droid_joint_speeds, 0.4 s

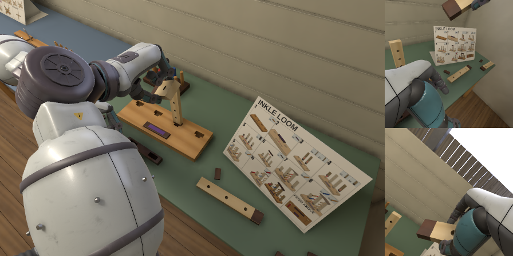R joints 149 47 -71 114 67 -83 50, 730 -113 1277, 42 0 -91, 88 26 41, 22, tips 22 29 153, 23 87 154, 9 56 79. L joints 144 56 -84 130 99 -56 83, 557 -3 1086, -31 -60 -74, -95 24 20, 40, tips 21 -16 153, 21 -99 155, 8 -54 93. Torso joints 279. Base. Camera 545 -456 1637, 36 46 -81, 76 -65 -3

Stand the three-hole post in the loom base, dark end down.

[0.01, 0.00, 0.00, -0.01, 0.01, 0.00, -0.01, 0.94, -0.002, 0.000, 0.002, 0.000, 0.000, 0.000, 0.000, 0.000, 0.000, -0.19, -0.36, -0.19, 0.06, -1.20, 0.26, 0.62, 0.68, 0.000, -0.003, 0.000, 0.000, 0.006, 0.000, 0.000, 0.000, 0.000, -0.005, 0.000, 0.000, 0.000]
